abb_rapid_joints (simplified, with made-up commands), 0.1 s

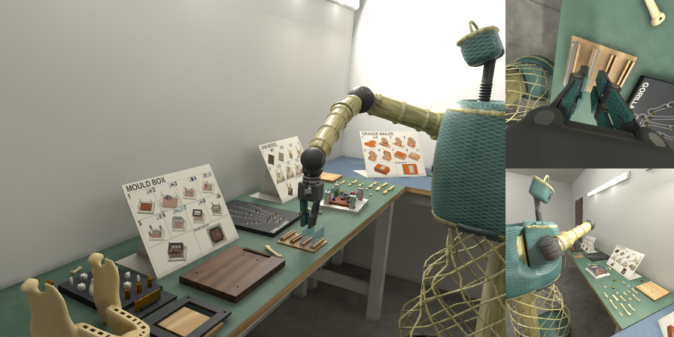R joints 110 -22 62 74 -59 -64 3, 599 435 951, -1 0 -100, 99 -17 -1, 16. Torso joints 684. Base. Camera 244 1921 1487, 36 -91 -22, -93 -37 4
MoveAbsJ [109.8,-21.7,62.4,73.5,-59.2,-64.2,3.1], v10, fine, tool0;
g_MoveTo 16.0;
Set_torso [684.1];
Set_base [0.0,0.0,0.0];

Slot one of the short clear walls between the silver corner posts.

MoveAbsJ [108.7,-22.0,61.7,73.4,-60.0,-63.5,3.4], v100, fine, tool0;
Set_base [0.1,0.0,0.0];
